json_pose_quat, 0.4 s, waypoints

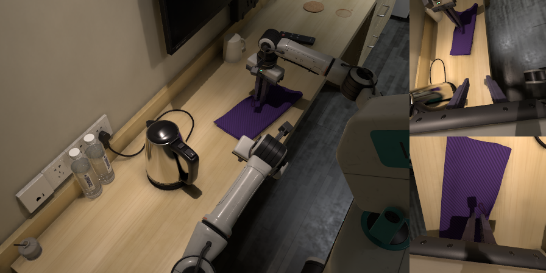R 580 -474 774, 8 -2 -100, 98 -17 9, 13. L 426 -105 890, 34 -41 -85, -94 -8 -34, 51. Camera 151 481 1739, 39 -53 -75, -84 -54 -5
{"right": {"position": [0.580, -0.474, 0.774], "rotation": [0.034, 0.766, 0.642, 0.026], "gripper": 0.013}, "left": {"position": [0.426, -0.105, 0.890], "rotation": [0.023, 0.680, -0.679, 0.276], "gripper": 0.051}}

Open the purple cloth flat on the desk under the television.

{"right": {"position": [0.580, -0.474, 0.765], "rotation": [0.032, 0.765, 0.643, 0.029], "gripper": 0.019}}
